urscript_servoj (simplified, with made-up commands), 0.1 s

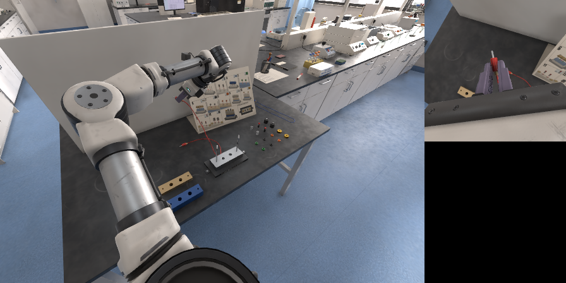R joints -34 113 95 86 -71 -102 -108, 867 30 314, 35 60 -72, 87 -50 1, 11. Torso joints 683. Base. Head -8 44. Camera 251 -11 659, 71 -10 -69, -14 -99 0
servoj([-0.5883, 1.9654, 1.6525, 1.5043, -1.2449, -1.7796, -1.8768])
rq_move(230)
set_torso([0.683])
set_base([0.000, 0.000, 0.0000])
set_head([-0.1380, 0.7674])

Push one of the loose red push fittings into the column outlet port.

servoj([-0.6621, 2.0241, 1.5649, 1.5752, -1.2163, -1.7335, -1.7278])
rq_move(255)
